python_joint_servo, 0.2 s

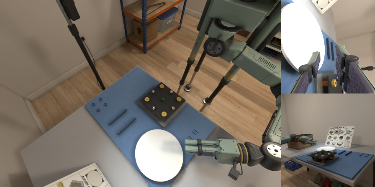R joints -97 81 87 98 31 56 1, 720 198 123, 58 -77 -27, -9 -38 92, 28. Torso joints 554. Base. Camera 894 138 666, -34 -40 -85, -71 70 -4
arm.servo_j([-1.691, 1.407, 1.514, 1.717, 0.543, 0.970, 0.012])
arm.gripper.move(0.028)
torso.move(0.554)
base.move(0.000, 0.000, 0.000)

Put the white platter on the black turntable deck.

arm.servo_j([-1.689, 1.362, 1.547, 1.645, 0.449, 0.992, -0.105])
